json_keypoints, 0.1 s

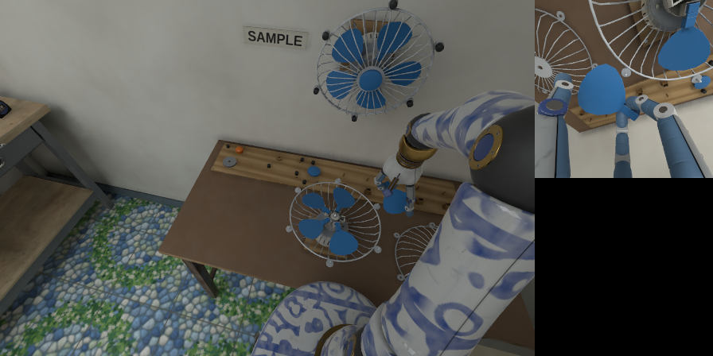R 512 -88 967, 17 -10 -98, 82 56 9, 59, tips 0 -86 146, 13 4 146, -12 3 146. Base. Camera 14 168 1547, 61 14 -78, 23 -97 0
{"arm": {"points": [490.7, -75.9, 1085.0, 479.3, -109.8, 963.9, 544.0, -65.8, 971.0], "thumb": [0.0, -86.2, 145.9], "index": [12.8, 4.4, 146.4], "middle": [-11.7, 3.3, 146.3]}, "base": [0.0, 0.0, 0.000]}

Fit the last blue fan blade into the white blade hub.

{"arm": {"points": [463.9, -29.9, 1080.4, 460.2, -76.1, 965.2, 493.4, -22.0, 960.0], "thumb": [0.0, -85.7, 145.7], "index": [1.9, 2.0, 141.5], "middle": [-1.5, 1.5, 142.1]}}
